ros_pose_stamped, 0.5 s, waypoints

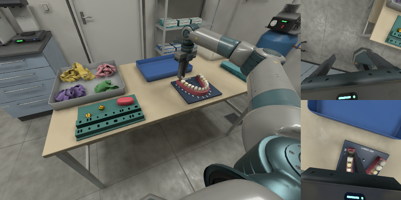R 636 -532 80, 0 0 -100, 5 -100 0, 23. L 441 421 264, 0 0 -100, 33 -94 0, 128. Base. Head -28 44. Camera 128 -38 515, 64 -33 -69, -46 -89 0
right_pose: {position: {x: 0.6364, y: -0.5321, z: 0.0797}, orientation: {x: 1.000, y: 0.025, z: 0.001, w: 0.002}}
right_gripper: {position: 0.0228}
left_pose: {position: {x: 0.4406, y: 0.4213, z: 0.2642}, orientation: {x: -0.986, y: -0.168, z: 0.002, w: 0.001}}
left_gripper: {position: 0.1280}
base: {forward: 0.0000, left: 0.0000, turn_left: 0.000}
head: {pan: -0.481, tilt: 0.764}

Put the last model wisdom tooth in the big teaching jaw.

right_pose: {position: {x: 0.6362, y: -0.5322, z: 0.0652}, orientation: {x: 1.000, y: 0.025, z: 0.001, w: 0.002}}
right_gripper: {position: 0.0000}
left_pose: {position: {x: 0.4404, y: 0.4213, z: 0.2642}, orientation: {x: -0.986, y: -0.168, z: 0.002, w: 0.000}}
head: {pan: -0.480, tilt: 0.763}
